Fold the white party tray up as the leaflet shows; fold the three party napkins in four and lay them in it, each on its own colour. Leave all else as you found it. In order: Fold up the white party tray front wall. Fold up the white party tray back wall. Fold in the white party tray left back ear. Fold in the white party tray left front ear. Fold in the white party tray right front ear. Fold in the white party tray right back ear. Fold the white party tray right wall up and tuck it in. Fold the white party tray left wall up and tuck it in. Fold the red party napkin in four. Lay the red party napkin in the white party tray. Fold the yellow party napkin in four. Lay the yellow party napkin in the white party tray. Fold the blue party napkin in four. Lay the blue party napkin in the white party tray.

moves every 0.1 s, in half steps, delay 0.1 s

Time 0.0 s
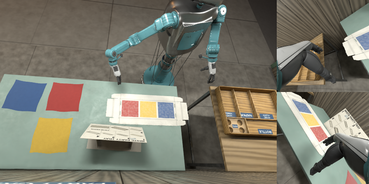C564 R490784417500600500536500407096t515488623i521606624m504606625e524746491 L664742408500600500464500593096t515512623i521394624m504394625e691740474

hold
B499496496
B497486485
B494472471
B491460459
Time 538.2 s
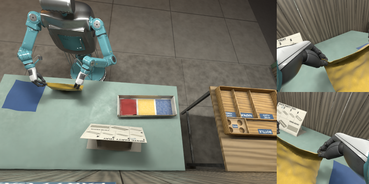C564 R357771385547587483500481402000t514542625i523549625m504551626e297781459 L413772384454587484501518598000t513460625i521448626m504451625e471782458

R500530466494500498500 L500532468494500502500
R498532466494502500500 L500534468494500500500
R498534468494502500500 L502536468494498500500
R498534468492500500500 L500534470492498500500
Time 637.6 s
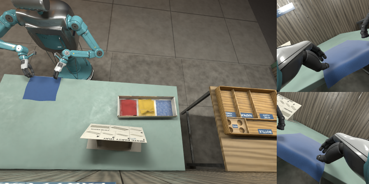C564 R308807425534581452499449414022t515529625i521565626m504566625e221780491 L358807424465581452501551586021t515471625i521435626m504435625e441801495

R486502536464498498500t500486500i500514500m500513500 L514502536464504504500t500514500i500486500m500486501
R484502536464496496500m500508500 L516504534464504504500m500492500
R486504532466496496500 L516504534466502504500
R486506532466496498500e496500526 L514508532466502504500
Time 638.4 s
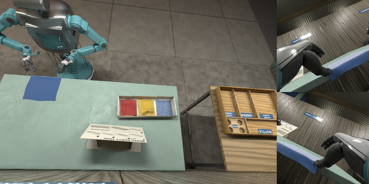C564 R302808438539546420500413450060t515510625i521585626m504584625e218781508 L364807437459546421501587550060t515491625i521416626m504416625e448797519

R490524526464496498500 L510524528464504502500
R492526522464496500500 L510526524464504502500
R494528516466498500500 L508528518464504502500
R496530512466498500500 L504530512464502502500
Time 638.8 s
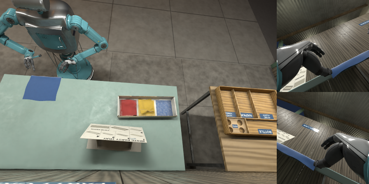C564 R299812443542524412500403474060t515510625i521585626m504584625e221786509 L366812443456524413500597526060t515491625i521416626m504416625e448797518

R498536508464498500500 L502536508466502500500
R498540506466498500500 L502540506468502500500
R498536504474498500500 L502536504472502500500
R500526502480498500500 L500526502480502500500
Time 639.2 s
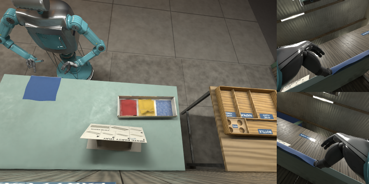C564 R299818445543501410500400499060t515510625i521585626m504584625e229794508 L367818445455501411500600501060t515491625i521416626m504416625e442802513

R500514500 L498514500490502500500
hold
L500502500
hold
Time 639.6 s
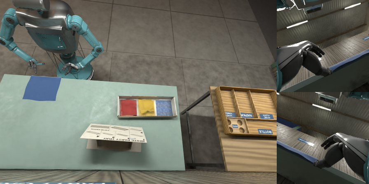C564 R299821446544492411500400509060t515510625i521585626m504584625e234798506 L366821446453492412500600491060t515491625i521416626m504416625e438805510

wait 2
R502500490498500500500 L496500490
R506500478496500500500 L492500478498500500500
R510500464496500500500 L488498462494500500500
R514500456496500500500 L484498454494498500500e482506456
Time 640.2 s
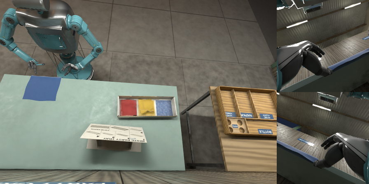C564 R299821444544491411500400510060t515510625i521585626m504584625e235798505 L366821444453492412499600491060t515491625i521416626m504416625e437805509

R516498454496500500500 L482496452
R516496454 L482496454
R514496462 L486496462
R510498474 L490496472
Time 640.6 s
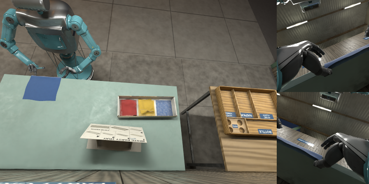C564 R302821434544489411500401513060t515510625i521585626m504584625e239800500 L362821434454489412499599488060t515491625i521416626m504416625e432807501

R506492486 L494492486
R502486498 L498488496
R500484504 L500486502
R500486506 L500486506
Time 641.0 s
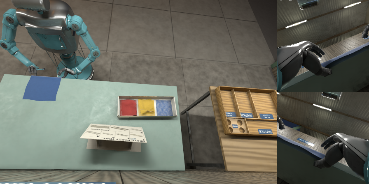C564 R304819431544489411500401512060t515510625i521585626m504584625e239800498 L361819430454489412499599488060t515491625i521416626m504416625e431807499

R500488508 L500488508
R500490510 L500490510
R500492508 L500494508
hold
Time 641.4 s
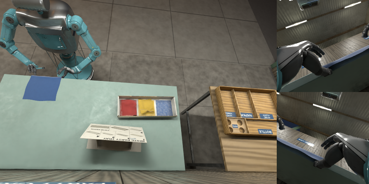C564 R304817432544489411500401512061t515509625i521585626m504584625e237799499 L361816432454489412500599488060t515491625i521416626m504416625e433806500

L500500500
hold
hold
R500504500t500507500i500496500m500494500 L500502500t500495500i500504500m500506500
R500506502t500513500i500490500m500489500 L500506500t500489500i500510500m500511500
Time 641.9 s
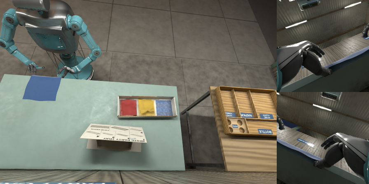C564 R304816433544489411500401512060t515509625i521584626m504584625e237799499 L361816432454489412500599488060t515491625i521416626m504416625e434806500

R500506502t500513500i500489500m500488500 L500506502t500488500i500511500m500512500
R500506502t500498500i500488500m500488500 L500506502t500489500i500512500m500512500
R502506502i500493500m500495500 L500508502t500495500i500506500m500505500
R502506502t500500499i500498500m501500500 Lt500496500i500506500m500504500
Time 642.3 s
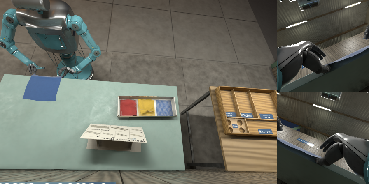C564 R304818433544489411500401512038t515518625i521571626m504570625e237799499 L361818432454489412500599488033t515478625i521429626m504430626e433806500

R500504500t501515498i499494498m500499499 L500504500t500500499i500502500m500501500
Rt500503500i500497500m500498500 Lt501494498i500506498m500503499
Rt500504500i500498500 Lt500498500i500501500m500501500
Rt500504500i500498500m500499500 Lt500496499i500504499m500502499
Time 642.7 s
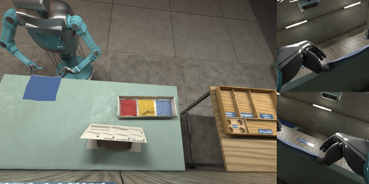C564 R304818433544489411500401512030t515523624i521567625m504568625e238800499 L361818433454489412500599488025t515474624i521434625m504433625e432806500

Rt501520495i499488496m500494498 Lt500492499i500506499m500503499
R500502500t500503500i500495500m500495500 L500500502t500498500i500504500m500504500
R500504500t500501501 L500504502t500499501i500502501
R500504500t499497502i501501502m500497501 Lt500499501i500502501m500503501
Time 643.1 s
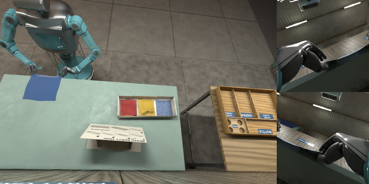C564 R304819433544489411500401512014t516532623i521560624m504563625e238800499 L361818433454489412500599488017t515469623i521439625m504436625e433806500

R500504502i500497500m500496500 L500504500i500504500m500504500
R500504502t500504500i500495500m500495500 L500504500t500496500i500506500m500505500
Rt500504500i500495500m500495500 Lt500496500i500505500m500505500
Rt500504500i500496500m500495500 Lt500496500i500505500m500505500
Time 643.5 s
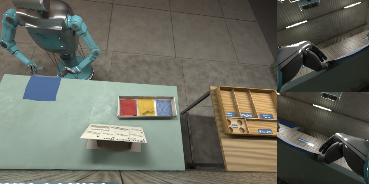C564 R304819433544489411500401512011t515532624i521558625m504559625e239800499 L361819433454489412500599488010t516467624i521443626m504441625e432807500

Rt500504500i500495500m500495500 Lt500496500i500506500m500505500
Rt500504500i500495500m500495500 Lt500496500i500506500m500505500
Rt500504500i500495500m500495500 Lt499496500i500507499m500505500
Rt500504500i500494499m500495500 Lt499496500m500505500
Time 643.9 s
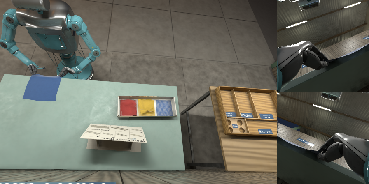C564 R304819433544489411500401512001t515537624i521552626m504553625e239800499 L361819433454489412500599488000t516463624i521449626m504447625e432807500

Rt500504500m500495500 Lt500495500m500505500
Rt500505500m500496500 Lt500494500m500505500
Rt500507500 Lt501493499
Rt501511497i499492497m500496498 Lt501492499
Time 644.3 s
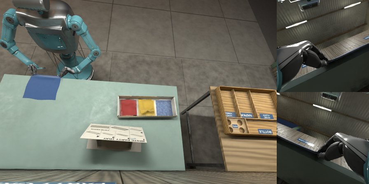C564 R304819433544489411500401512000t515537625i522550626m504549626e239800499 L361819433454489412500599488000t514461626i521450625m504451626e432807500

Rt502516494i498488495m501493496 Lt501493498m500503498
Rt502517493 Lt501488496i499506498m500505497
Ri498488495 Lt502484494i498510496m501506496
Rm500494497 Lt502483494i498511496m501506497
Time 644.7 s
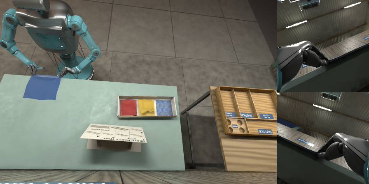C564 R304819433544489411500401512000t515538625i521549625m505548626e239800499 L361819433454489412500599488000t515460625i521450626m503452626e432807500

hold
hold
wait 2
R500486500506500500500 L500486500506500500500
R500472498514500500500 L500472500512500500500
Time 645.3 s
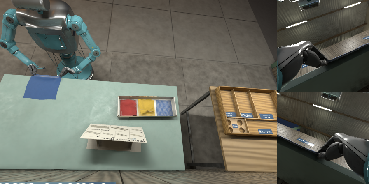C564 R304819433544489411500401512000t515538625i521549625m504547626e239800499 L361819433454489412500599488000t514460625i520450625m504453626e432807500

R498458492520500500500 L500458496520500500500
R498454488526500500500 L500452492526500500500
R500454486530500500500 L500454492530502500500
R500460488532498500500 L500458490532502500500
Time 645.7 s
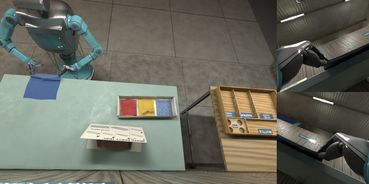C564 R304812432544502410500400498000t515538625i521549625m504547626e231794501 L360812432454501411500600502000t514460625i520450625m504453626e439803503

R500464484534498498500 L500464484534502500500
R500468482534498498500 L500468480534500500500
R500472480534500500500 L500472480534500500500
R498474480534500500500 L500474478534502500500
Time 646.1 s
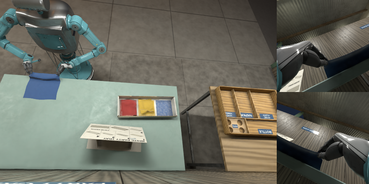C564 R304805428545523414500403474000t515538625i522549625m504547626e223787503 L360805429453523415500597526000t514459625i520450626m504453626e445800507

R498474478534498500500 L500476476534502502500
R500476476534498500500 L502478476534502502500
R500478476534498498500 L502478474534500502500
R500478476534500498500 L500478472534500502500
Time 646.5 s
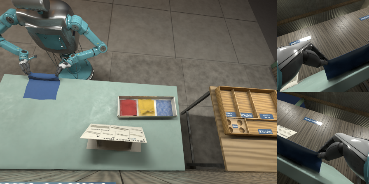C564 R304801424546544423500413451000t515538625i522549625m504547626e219781502 L360801424452543424500587549000t514459625i520450626m504453626e447798507

R498480474534500498500 L500480472534502500500
R498480472534498498500 L500482472534502500500
R498482470534498498500 L500484472536502502500
R498484468536500498500 L500486470536502502500
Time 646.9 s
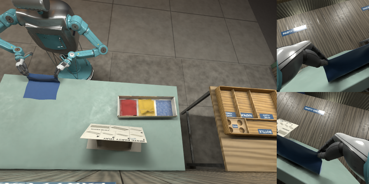C564 R304797419547561436499428431000t515539625i522549625m504547626e216775498 L360797419451560436500573568000t514459625i520450626m504453626e449795498

R498486468536500498500 L500488468536502500500
R498488468534498498500e498460456 L498490468536502500500
R500492468534498498500 L498492468536502502500
R500494466536500498500 L498496466534500502500
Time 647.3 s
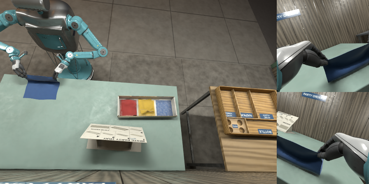C564 R304795413549574453499447415000t515539625i522550625m504547626e215768490 L360795413450574454501553585000t515459625i520450626m504453626e450789484

R500498464536500498500 L500498464534500502500
R498500462536500498500 L500502462536500500500
R500504460536500498500 L502502460536500500500
R500508460536500500500 L500504458534500502500e486466454
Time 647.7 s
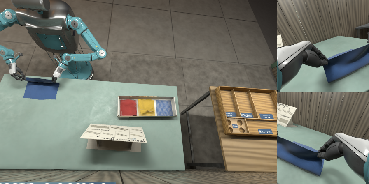C564 R303794406550582473499470405000t515539625i522550625m504547626e217762481 L360795406450582474501530595000t515459625i520450626m504453626e448782473

R500508458534500500500 L500506456534500502500
R500508458532500498500 L500508458534502502500
R498510464528500498500 L500510464528502502500
R498510474520500498500 L502508474520500500500
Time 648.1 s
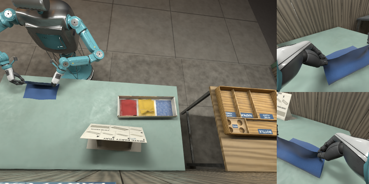C564 R303796398551586494499494400000t515539625i522550625m504547626e221758471 L360796398449586496501506600000t515459625i520450626m504453626e444776464

R500504486510500500500 L502504486
R500500496504500500500
L500500500500500500500
hold
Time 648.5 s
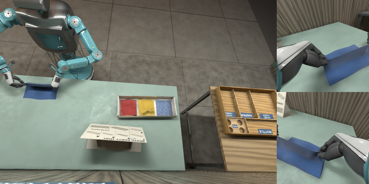C564 R303797395551586503499504400000t515539625i522550625m504547626e224757467 L360797394449586503501497600000t515459625i520450626m504453626e442775460

hold
hold
R500504492504500500500 L500504492504500500500
R500510482510500500500 L500508484510500500500
R500516472516500500500 L500514474516500502500
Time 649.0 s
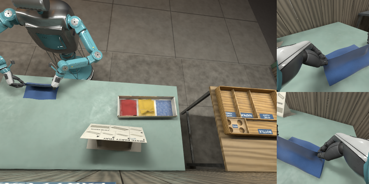C564 R303797395551586504499505400000t515539625i522550625m504547626e224757467 L360797394448586504501496600000t515459625i520450626m504453626e441774460

R498518466520500498500e526494470 L500520468520500502500
R498520464522500498500 L502522464522498502500
R498524462522502498500 L500524464522498502500
R498526464522502498500 L500524466522500502500
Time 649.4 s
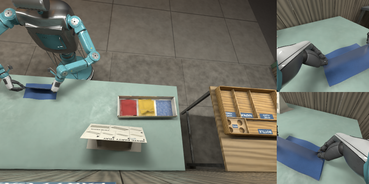C564 R303801389552584515499518402000t515539625i522550625m504547626e230757461 L360801388448584516501482598000t515458625i520450626m504453626e436773456

R496526466520500498500 L500526468522500500500
R498526468520500498500 L500528468520498500500
R498528470520502498500 L500528470520498502500
R500526476516502500500 L502526476516500502500
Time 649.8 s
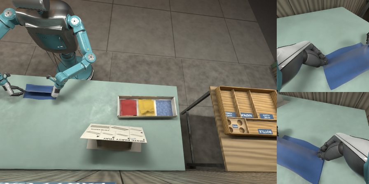C564 R303807382554579528499534406000t516539625i522550626m504547626e239758454 L359806382447579529501466594000t515458625i520450626m504453626e428771450

R500520484512500500500 L502518482512500500500
R500510492506500500500
L500502498
hold
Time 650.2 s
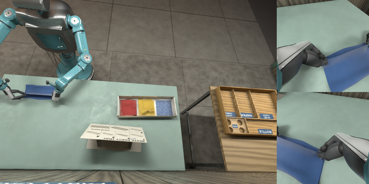C564 R303811378555576535499543410000t516539625i522550626m504547626e246759450 L360810378446576536501458591000t515458625i520450626m504453626e421770447

hold
hold
Rt501514495i499490496m500497498 Lt502487495i500509496m500504497
Rt500504498i499500499m500505499 Lt501497498i501500499m500495499
Rt500494499i499511500m500513499 Lt500509499i501488501m500487499
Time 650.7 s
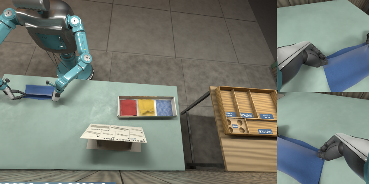C564 R303811378555576535499542409000t516539625i522550626m504547626e246759450 L360810378446576536501458591000t515458625i521449626m504452626e421770447

Rt499490500i499514500m501514500 Lt500513500i500485501m501486499
Rt500488500i499514499m500513500 Lt500514500i499487499m500487500
Rt500493501i500507500m500507501 Lt500507501i499495499
Rt500498500i500502500 Lt500502500i500500499m500497501
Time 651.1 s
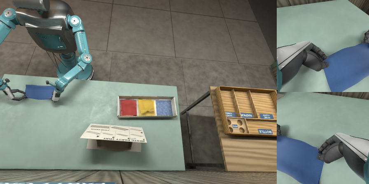C564 R303811378555576535499542409016t515531624i521563625m504561625e246759450 L360810378446576536501458591016t515469624i521436626m504438625e421770447

hold
R494498496i500499500 L504500496
R484496488 L512498490
R470484488494500500500 L522490490496500500500
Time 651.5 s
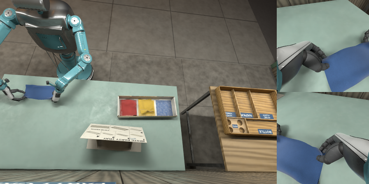C564 R302810378555576535499542409020t515529624i521565625m504565626e246759450 L360810378446576536501458591020t515471624i521436625m504435626e421770447

R458470498486500502500 L534482494492500500500
R456462508478498504500 L538472502484500498500
R464462514474498506500 L534466508480500498500
R472464520474498508500 L530466514476502496500
